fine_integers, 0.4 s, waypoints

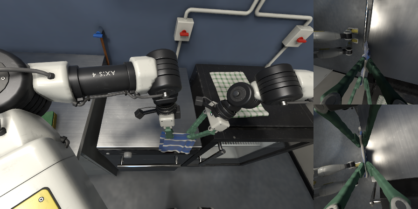R 466 69 958, -15 43 -89, 98 -5 -19, 3. L 469 156 957, -19 -20 -96, 98 -6 -19, 3. Camera 258 252 1498, 54 -7 -84, -2 -100 7
46598,6850,95755,-19869,-18166,-2564,279,46895,15647,95727,22341,21521,-4367,297

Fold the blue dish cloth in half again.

49036,6685,95377,-19898,-17969,-2383,0,49468,15466,95293,22311,21710,-4520,0
